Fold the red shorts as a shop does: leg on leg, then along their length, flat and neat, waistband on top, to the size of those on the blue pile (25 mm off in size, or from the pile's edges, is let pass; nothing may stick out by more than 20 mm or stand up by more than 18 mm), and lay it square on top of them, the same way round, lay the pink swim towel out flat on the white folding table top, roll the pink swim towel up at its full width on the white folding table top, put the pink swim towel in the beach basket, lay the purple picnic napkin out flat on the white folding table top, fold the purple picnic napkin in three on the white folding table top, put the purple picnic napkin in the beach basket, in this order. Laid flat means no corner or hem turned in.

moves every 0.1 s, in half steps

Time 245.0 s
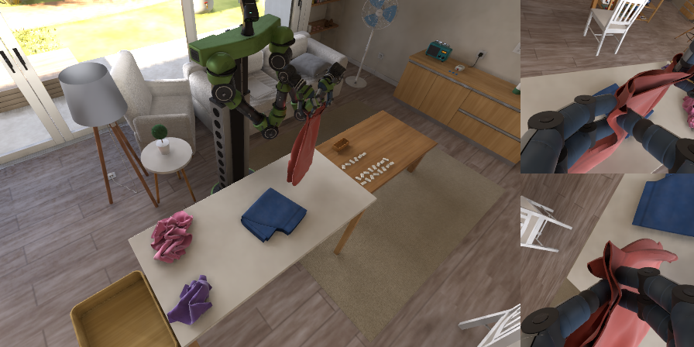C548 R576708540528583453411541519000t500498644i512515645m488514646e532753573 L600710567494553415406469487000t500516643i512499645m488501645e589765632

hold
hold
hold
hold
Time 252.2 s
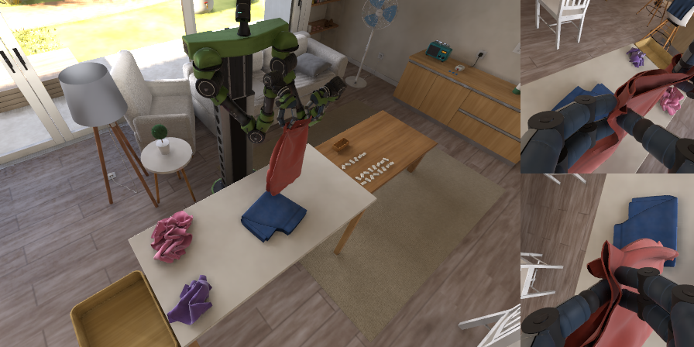C548 R548707517513583446420541545000t500499644i512515645m488514646e516753562 L579709536469553421406469516000t500516643i512500645m488502645e588765601

hold
hold
hold
hold
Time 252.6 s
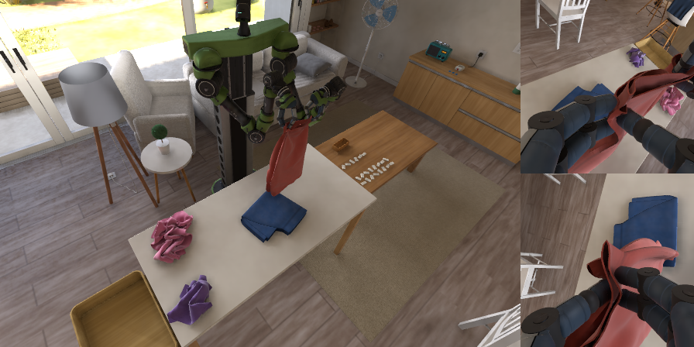C548 R548707517513583446420541545000t500499644i512515645m488514646e516753562 L579709536469553421406469516000t500516643i512500645m488502645e588765601

hold
hold
R503500485502496499500 L501502489500496500500
R506500465502490499500 L502502473502492499500
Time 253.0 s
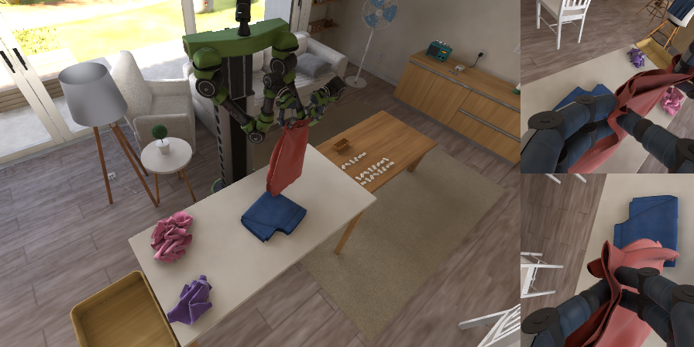C548 R548707517513583446420541544000t500499644i512515645m488514646e516753561 L579709535469553421406469516000t500516643i512500645m488502645e588765601

R506498447504486499500 L501500459502490499500
R509498440506486498500 L500500454503488500500
R509498440506486498500 L500500452503488500500
R510498441506486498500 L500500454503488500500
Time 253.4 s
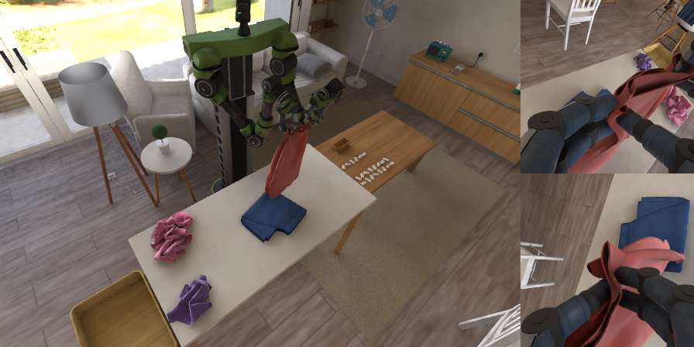C548 R549707506518585450417540539000t500499644i512515645m488514646e515752552 L579709527475554420405469509000t500516643i512500645m488502645e587764597

R511496443506484498500 L500498454502488499500
R510496441506484498500 L501498456502488499500
R510498441508484497500 L501500453503488498500
R509498440508486497500 L500500452504488499500
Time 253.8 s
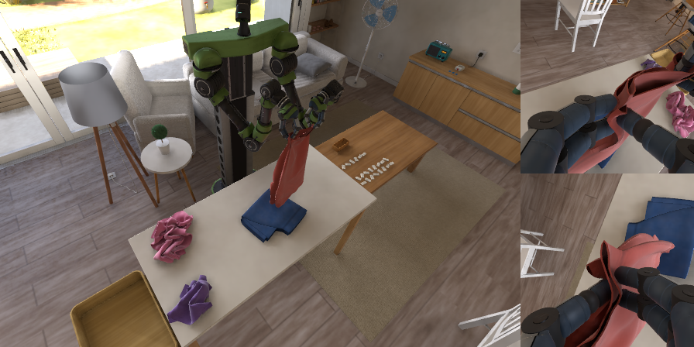C548 R551707497523586455414540533000t500499644i512515645m488514646e513750541 L579709519481556419405470502000t500516643i512500645m488502645e586763593

R509498440506486495500 L500500452504488499500
R510496439505486496500 L500500454502488499500
R511496440505484496500 L501500456502488499500
R511496440506484498500 L501500456502486499500
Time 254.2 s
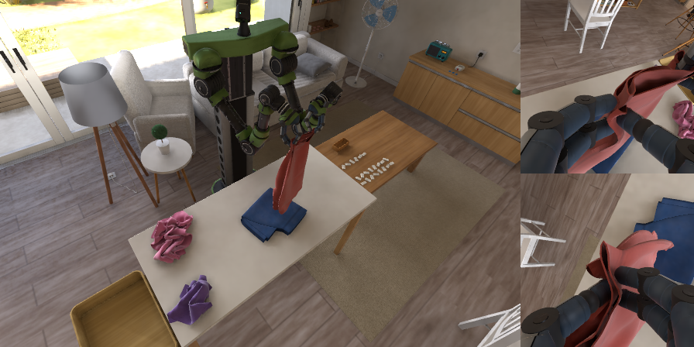C548 R552706486528587460412540527000t500499644i512515645m488514646e510748532 L578708511486557419405470495000t500516643i512500645m488502645e585762588

R510496441506484498500 L501498453503486500500
R509498440506486498500 L500498452503488500500
R509498440506486498500 L501498453502488499500
R510498439505486496500 L501498453503488498500
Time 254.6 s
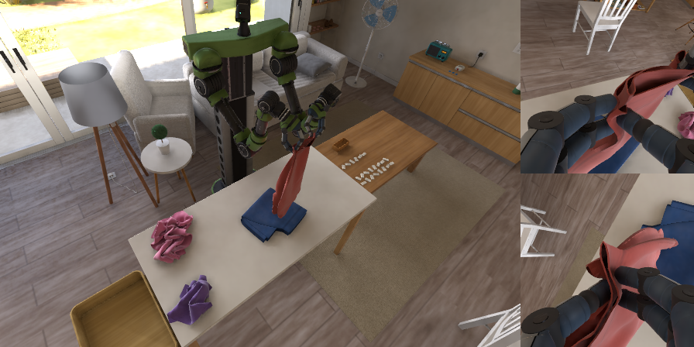C548 R553706476531589466411540521000t500499644i512515645m488514646e506745523 L578708502492559419405471488000t500516643i512500645m488502645e583760583

R511498440505484496500 L501498453503488498500
R511498440505484496500 L501498453502488499500
R510498439506484498500 L501498453502488499500
R510498439506486498500 L500498454503488500500
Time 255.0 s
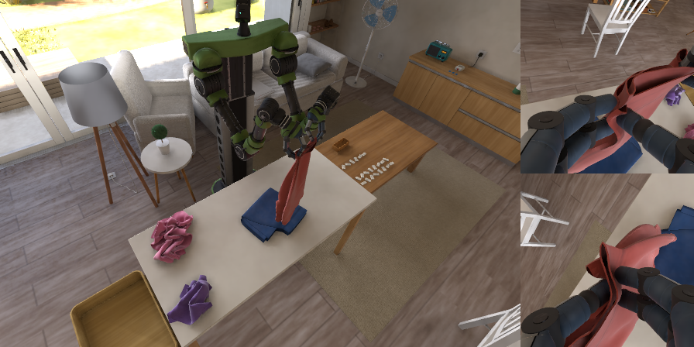C548 R555705467535589471410541516000t500499644i512515645m488514646e503742516 L578708495497560420406472482000t500516643i512500645m488501645e581758579

R509498440506486498500 L500498454503488500500
R511498443505486496500 L502498455503488500500
R522500450501490494500 L516500459502490499500
R533502458495494494500 L531502462
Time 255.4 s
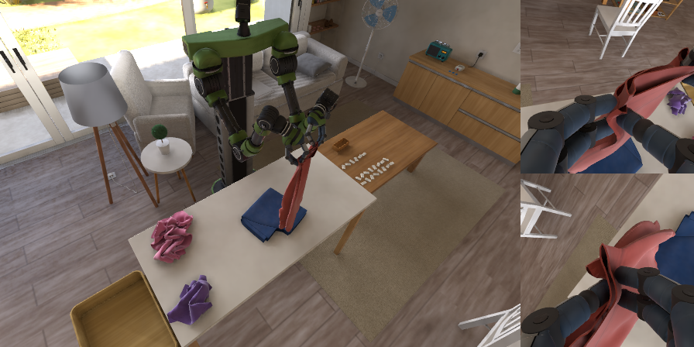C548 R557705457539589476410542510000t500499644i512515645m488514646e500738510 L579707486503562421407472475000t500516643i512500645m488501645e579756574

R544504465492500493500 L545504467
R548504470489502493500 L552506469
R549504469491502492500 L555506469
R549504469491502492500 L552506469
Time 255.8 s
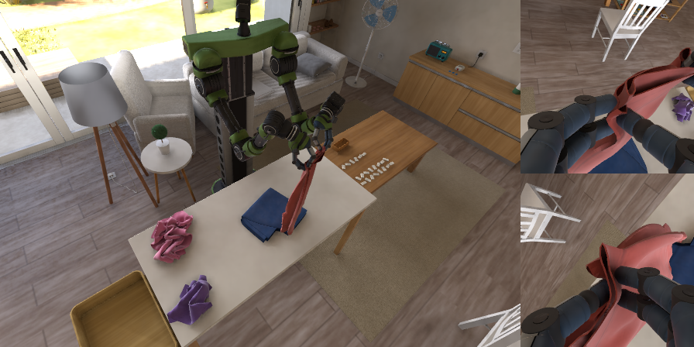C548 R564706451542586472411546508000t500498644i512515645m488514646e502737510 L586708480504562421407473474000t500516643i512500645m488501645e582753572

R546504468491502492500 L551506468
R546504468489502493500 L551506468
R546504468489502493500 L551504468
R549504469489502493500 L549506469
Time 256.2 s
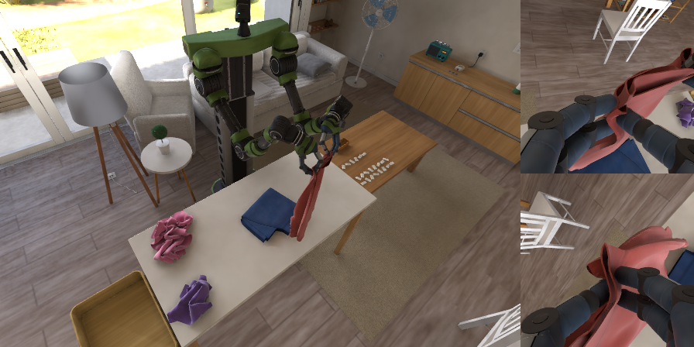C548 R572706445545583467413549507000t500498644i512515645m488514646e503736510 L594709474504562421407473474000t500516643i512500645m488501645e586750570

R548504470491502492500 L550506470
R548504470491502492500 L550506470
R546504468491502492500 L549504469
R545508470489502493500 L548506470
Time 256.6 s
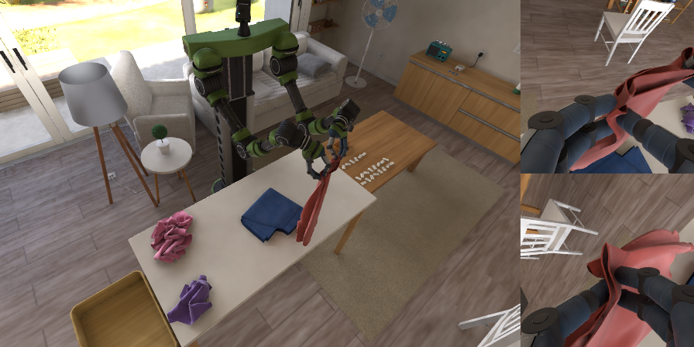C548 R579707439548580463415553505000t500498644i512515645m488514646e505734511 L602709468504561421407473474000t500516643i512500645m488501645e589746569

R532520480 L535518480
R518534491 L521534491
R507544499m500477489 L510546500
R502550503 L504550502
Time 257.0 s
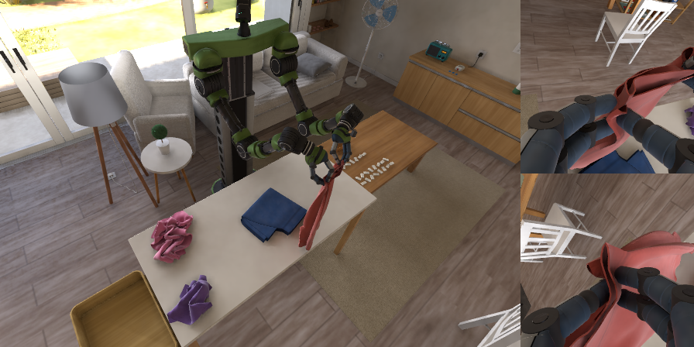C548 R583712437549578461416555505000t500498644i512515645m488514646e505736512 L605714466504561421407473474000t500516643i512500645m488501645e590746569

R500552503 L501552504
R501550502 L501550504
R501536502 L501538504
R502520503
